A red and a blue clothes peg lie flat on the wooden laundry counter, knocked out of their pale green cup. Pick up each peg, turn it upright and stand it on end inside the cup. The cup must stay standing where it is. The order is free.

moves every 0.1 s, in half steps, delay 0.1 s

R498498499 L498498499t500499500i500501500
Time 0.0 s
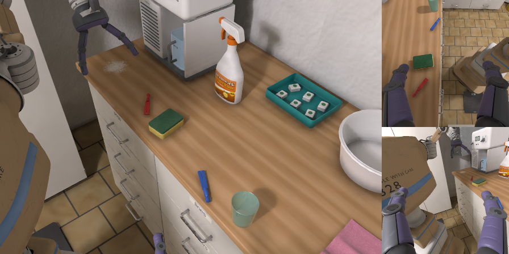C545 R469633310460507592590523537126t500426646i500574647e439625224 L447635443541573445422496437126t500575646i500426647e367605471

L500504506499500498500t500488500i500512500
L503516518497502497500i500512500e492488494
L509532537496504495500t500489500i500511500e499484496
L515552558496504493500t500493500i500511500e514492506
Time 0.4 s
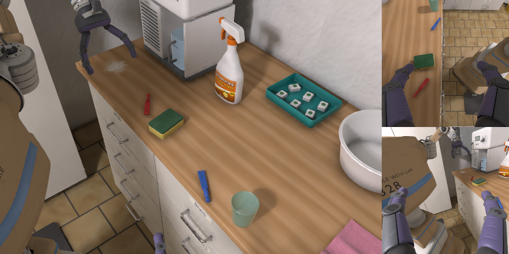C545 R469633310461507592590523537126t500426646i500574647e439625225 L448639447541571443421496439108t500562646i500438647e366603471

L519566570496502495500t500494500i500511500
L520576575498502494500t500495500i500511500
L522578573499502496500t500495500i500511500
L522574568499502496500t500493500i500511500
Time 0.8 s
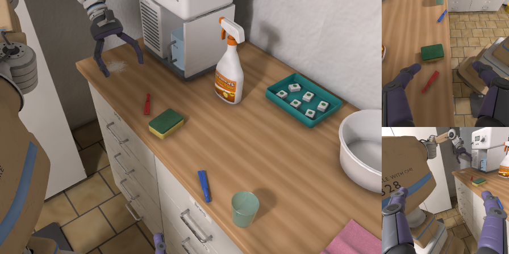C545 R469633311461507592590523537126t500426646i500574647e439624225 L453655463542567439420497441088t500555646i500451647e374603475

L522578567501500496500t500492500i500511500
L521582565501500496500t500492500i500511500
L520578553499502496500t500492500i500512500
L519576542499502496500t500492500i500512500
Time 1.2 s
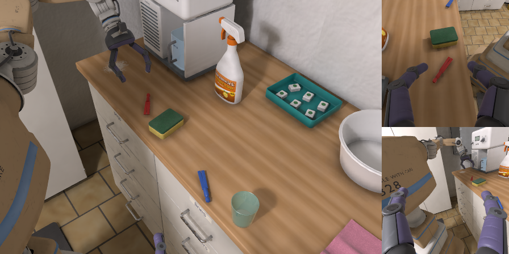C545 R469633310461507592590523537126t500426646i500574647e439624224 L458673476543565437418498442065t500545646i500464647e389607480

L516558525501500496500t500492500i500505500
L509540510501500496500t500489500i500505500
L504520499t500488500
L501506498t500497499i500508498
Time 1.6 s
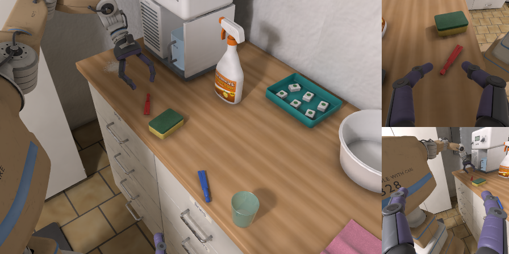C545 R469633310461507592590523537126t500426646i500574647e439624224 L460683480544563436418500443048t500535647i500471647e395611481

Lt500488497i500521494
L498496499500500500500t500497500i500499500
hold
hold
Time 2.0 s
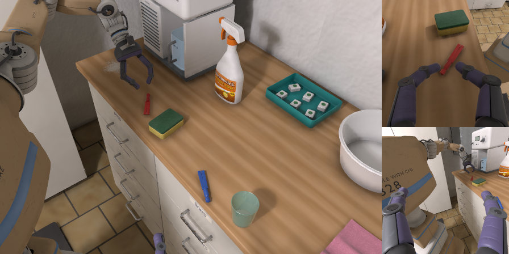C545 R469633310461507592590523537126t500426646i500574647e439624224 L461683480544563436418500443033t500527646i500478646e396612481

L501504496i500495501
L503518491
L507530488
L508536485
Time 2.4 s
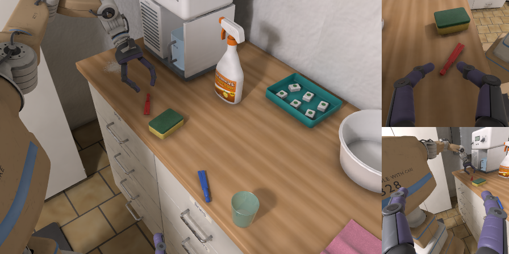C545 R469633310461507592590523537126t500426646i500574647e439624224 L461686479544563436418500443038t500528646i500473647e396613481

L506536486
L503530491
L502524493
L499516496
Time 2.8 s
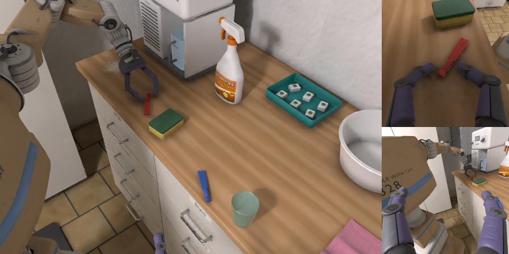C545 R469633310461507592590523537126t500426646i500574647e439624224 L463694477544563436418500443038t500528646i500473646e398618481

L498510499
L498510499
hold
hold
Lt500499500
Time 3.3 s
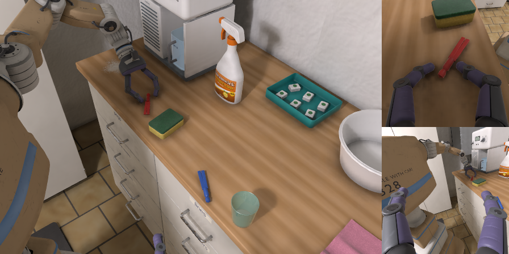C545 R469633310461507592590523537126t500426646i500574647e439624225 L463694476545562435418500443038t500528646i500473646e398618481

L498506499t500495500i500504500
L498502499
L498500499
Lt500495500i500505500
Lt500495500
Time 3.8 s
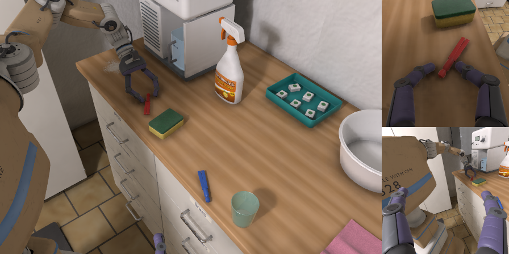C545 R469633310461507592590523537126t500426646i500574647e439624225 L463694476544563436418500443034t500525646i500475646e398618481

Lt500494500i500504500
Lt500494499i500505500
Lt500493499
Li500504500
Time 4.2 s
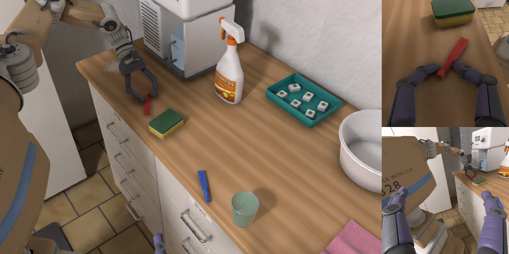C545 R469633310461507592590523537126t500426646i500574647e439624225 L463694476544563436418499443027t500523647i500479646e398618481

Lt500494499i500505500
Lt500495500
Lt500495500i500505500
Lt500495500i500505500
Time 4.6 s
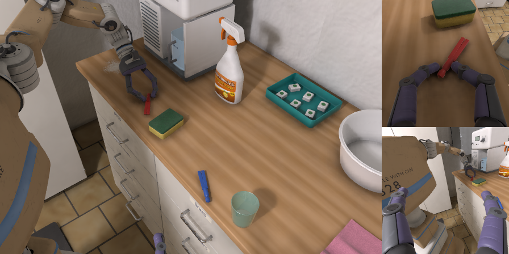C545 R469633310461507592590523537126t500426646i500574647e439624225 L463694476544563436418500443018t500518646i500483647e398618481

Lt500494500i500505500
Lt500494499i500505500
Lt500493499i500505500
L500494500t500497499i500501500
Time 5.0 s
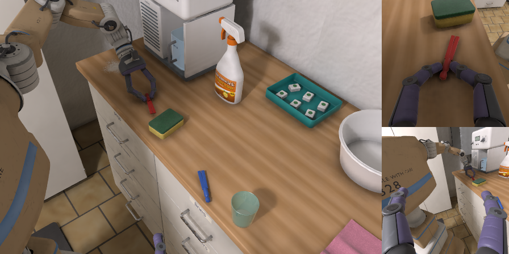C545 R469633310461507592590523537126t500426646i500574647e439624225 L463694476544563436418499443012t500516647i500487647e398618481

L500484500t500494497i500506497
L498466499t500493497i500509496
L495452497t500496498i500507497
L497446497i500505498
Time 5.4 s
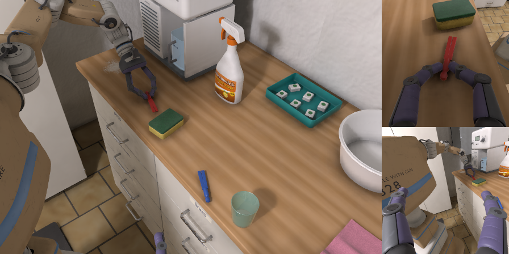C545 R469633311461507592590523537126t500426646i500574647e439624224 L463690477544563436418500443009t500513646i500488646e395615481

L499452498
L498470499
hold
hold
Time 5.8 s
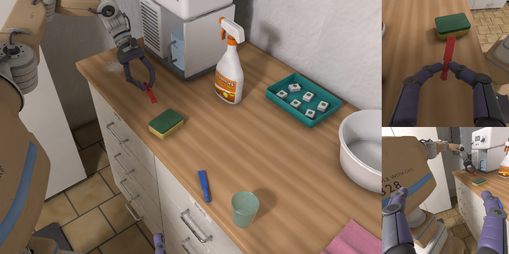C545 R469633310461507592590523537126t500426646i500574647e439624224 L463682476544563436418500443009t500514646i500488646e394612481

hold
hold
L498496499
L497494497
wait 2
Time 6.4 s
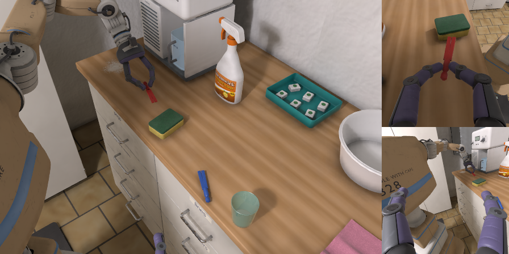C545 R469633310461507592590523537126t500426646i500574647e439624224 L463682476544563436418500443009t500514646i500488646e394612481

hold
L500490494509506495500
L504482486521512487500
L517474466532520482500
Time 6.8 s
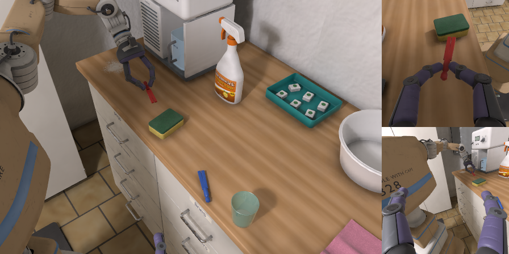C545 R469633311460507592590523537126t500426646i500574647e439624224 L464681475544566439416507447009t500514646i500488646e392611480

L531466443538526480500
L544462422539528482500
L552460407539528482500
L558460399537526483500
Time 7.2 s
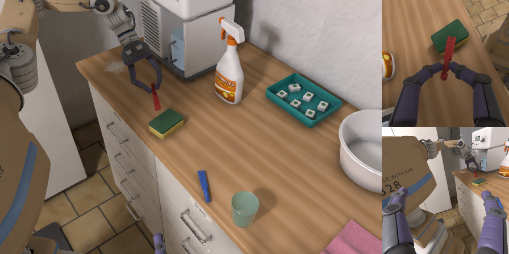C545 R469633310460507592590523537126t500426646i500574647e439624224 L473674460542576451410531471009t500514646i500488646e389610480

L561460394533524484500
L563462390529524485500
L562464392528524488500
L562466392528524490500
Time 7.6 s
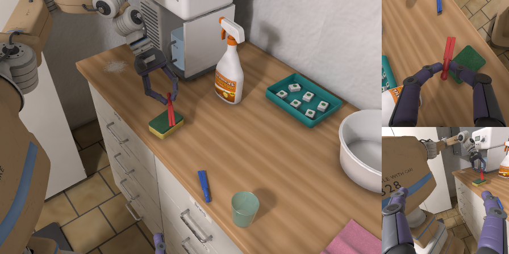C545 R469633310460507592590523537126t500426646i500574647e439624225 L487667438543582461411545496009t500514646i500488646e405612481

L562468392526522490500
L559470395524520491500
Re502498499 L558470393524520491500e649492439
L559472397526520490500i500506498e632464425
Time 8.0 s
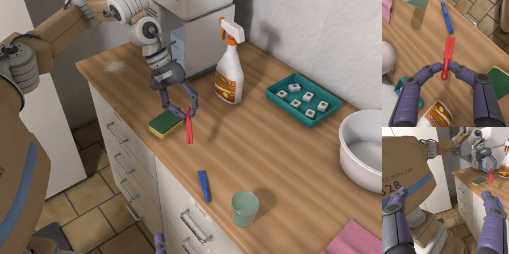C545 R469633311461507592590523537126t500426646i500574647e438624224 L500661415543585470415549519009t500514646i500488646e436615473

L558470399529520491500t500495499i500507497e619440410
L554474401527520492500t500495498i500508496e600436402
L555476398527522492500t500494498i500509496e585428392
L555480398527522494500t500493497i500509496e569424380
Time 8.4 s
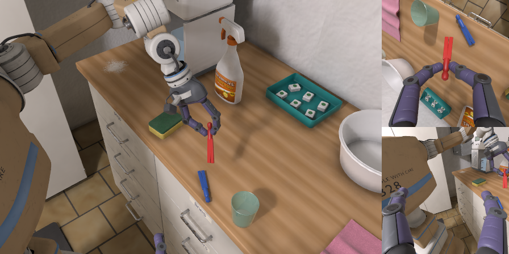C545 R469633310461507592590523537126t500426646i500574647e438625224 L513656394544588481423548542008t500514646i500489646e458601452

L555480403527522494500e552424372
L553482405529524493500e536430362
L552484407532526495500e522436350
L549490411534526496500e508448337
